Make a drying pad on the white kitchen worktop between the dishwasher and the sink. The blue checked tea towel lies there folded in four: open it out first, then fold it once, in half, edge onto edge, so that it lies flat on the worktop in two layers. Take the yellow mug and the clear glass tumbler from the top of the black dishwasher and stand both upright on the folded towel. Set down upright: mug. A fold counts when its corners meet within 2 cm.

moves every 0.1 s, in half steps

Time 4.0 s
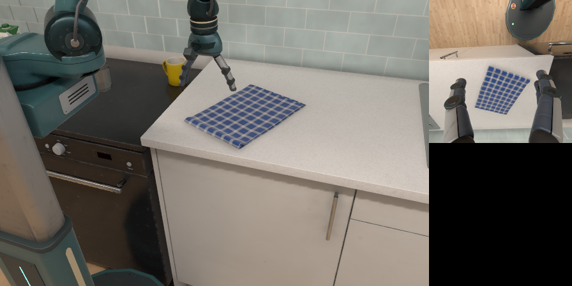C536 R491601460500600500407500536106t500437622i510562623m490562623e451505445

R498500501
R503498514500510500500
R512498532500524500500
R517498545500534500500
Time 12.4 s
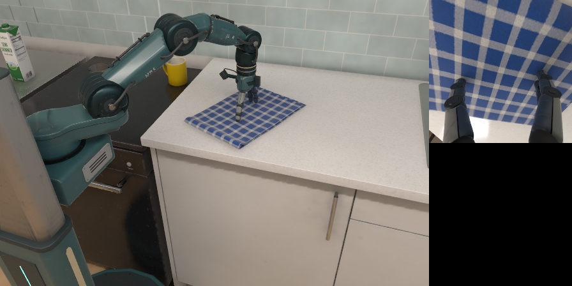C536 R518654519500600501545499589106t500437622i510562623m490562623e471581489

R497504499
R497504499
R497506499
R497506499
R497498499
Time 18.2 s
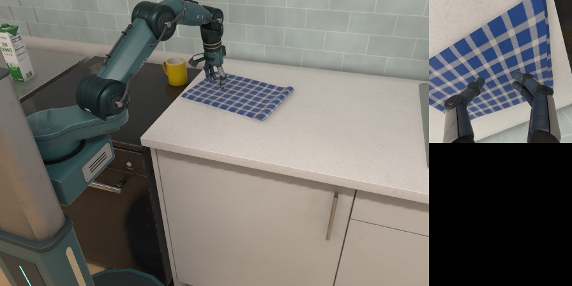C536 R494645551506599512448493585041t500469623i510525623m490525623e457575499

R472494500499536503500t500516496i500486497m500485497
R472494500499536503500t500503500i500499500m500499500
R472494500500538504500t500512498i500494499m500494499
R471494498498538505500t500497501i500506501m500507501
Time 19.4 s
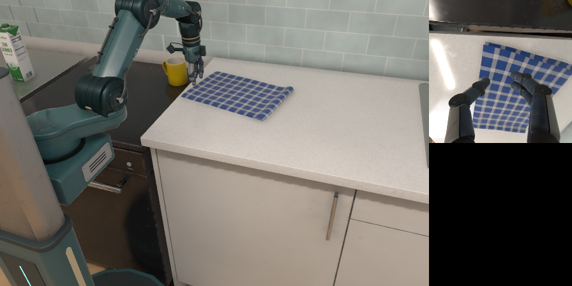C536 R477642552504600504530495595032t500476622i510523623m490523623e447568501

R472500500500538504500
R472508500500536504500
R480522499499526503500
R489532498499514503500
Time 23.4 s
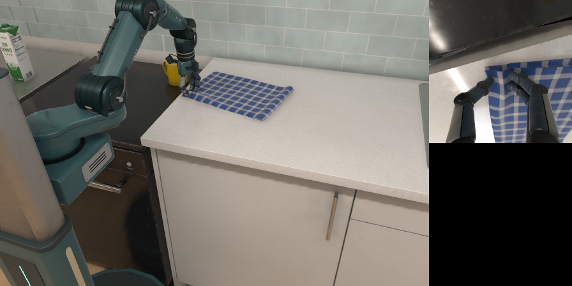C536 R472654552502600504555495583020t500483623i510518624m490517623e447571504

Rt500506500i500494500m500495500
Rt500506500i500494500m500494500
Rt500501499i500493499m500494499
Ri500493500m500494500
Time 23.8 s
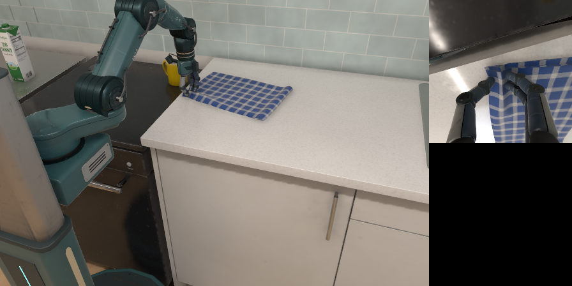C536 R471654552502600504555495583015t500484623i510514624m490513624e447571504

Ri500493499m500493499
Ri500493499
Ri500493499m500493499
hold
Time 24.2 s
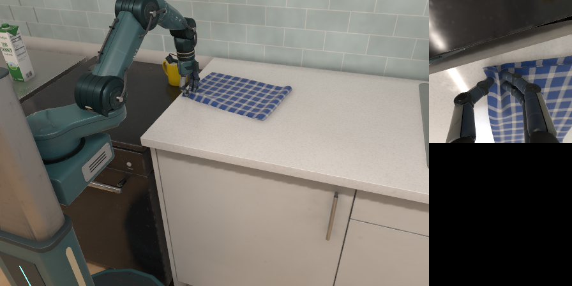C536 R472654552502600505555495583011t500483623i510509623m490508623e447571504

Ri500494500m500494500
Ri500494500m500494500
R499506496i500494500m500494500
Ri500493499m500493499
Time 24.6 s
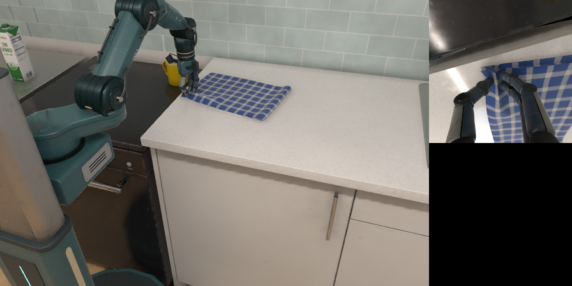C536 R472654552502600505555495583008t500482623i510505624m490504624e447571504

Rt500506498i500495498m500495498
Rt500518493i500487493m500487493
Rt500528486i500480488m500480488
Rt500530483i500479487m500479487
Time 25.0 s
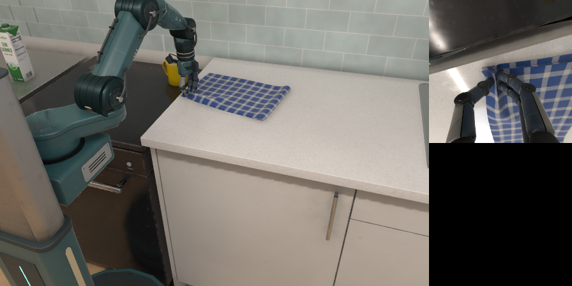C536 R471654552502600504555495583002t500485622i510502622m490501622e447571504

hold
Rt500528484
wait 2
R505494502498500501500
R511482506496500501500
R514472509494500502500
R514468509494500502500
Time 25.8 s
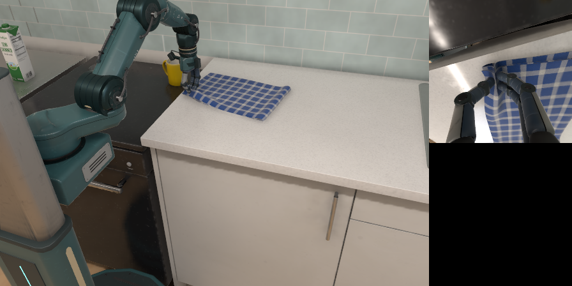C536 R474651553501600501555498583002t500485622i510502622m490501622e447572506

R508478505
hold
hold
hold
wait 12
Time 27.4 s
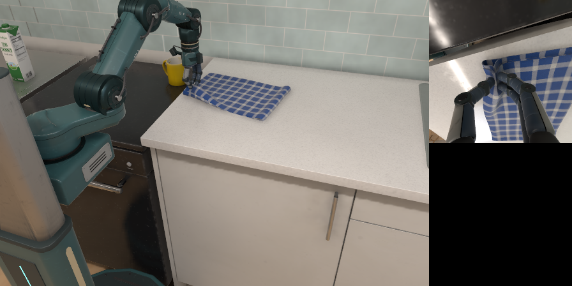C536 R475649554500600500555500583002t500485622i510502622m490501622e447573507

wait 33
R495512493502500499500
R492526490504500499500
R492528490504500499500
R493520492
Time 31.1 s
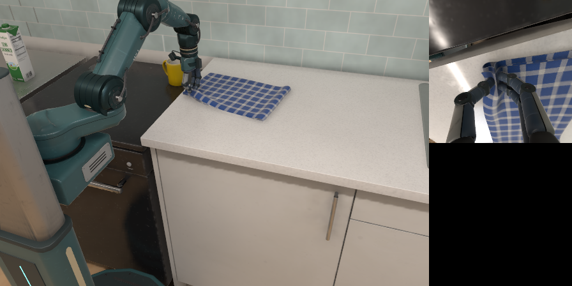C536 R474653553501600502555498583002t500485622i510502622m490501622e447572506

R496510495502500499500
hold
hold
Ri500481488m500480488
Rt500520490i500490493m500489493
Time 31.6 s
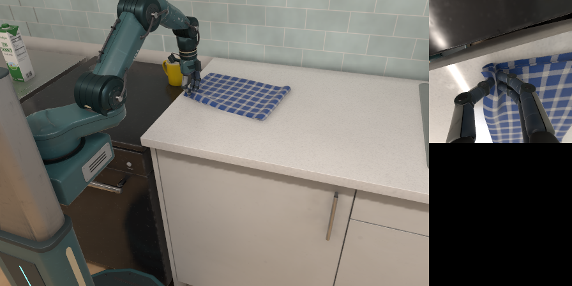C536 R473654553501600503555497583002t500485622i510502622m490501622e447572506

Rt500504497i500507499m500508499
Rt500492501i500520501m500520501
Rt500490501i500520501m500521501
Rt500488502i500519501m500518501
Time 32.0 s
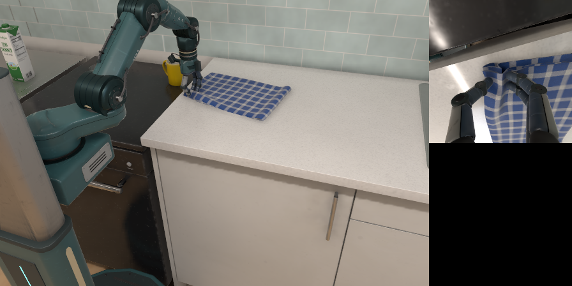C536 R473654553501600503555497583025t500479622i510518623m490519623e447572506

Rt500491501i500515500m500510500
Rt500497500i500511500m500503500
Rt500501500m500499500
Ri500504500
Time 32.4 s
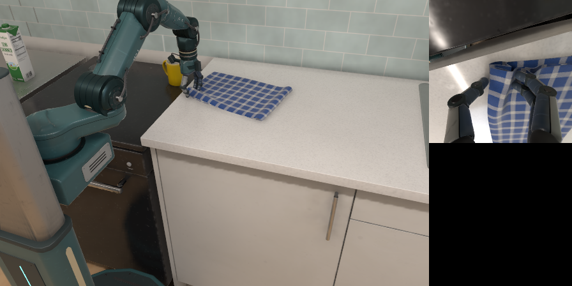C536 R473654553501600503555497583037t500475622i510529622m490524623e447572506

Rt500502500i500501501
Ri500499501
Ri500498501
Rt500505499i500498500m500496499
R499496498t500511497i500493499m500492498
R499478498t500514496i500490498m500490498
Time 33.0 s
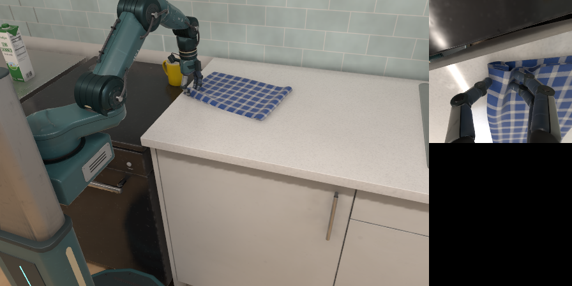C536 R473654553501600502555497583025t500483621i510525623m490518622e447572506

R499462498t500508498i500493499m500493499
R499470498t500491502i500500501m500506501
hold
hold
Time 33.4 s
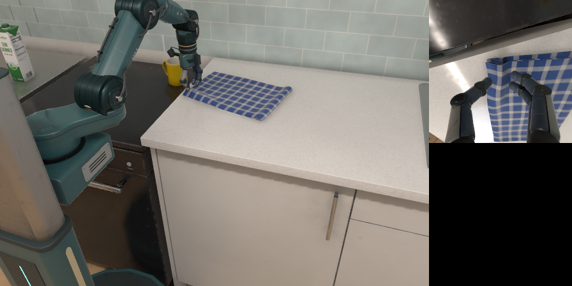C536 R473649553501600503555497583029t500478622i510523623m490521622e447570504

Rm500504501
hold
R501498504
R510500522
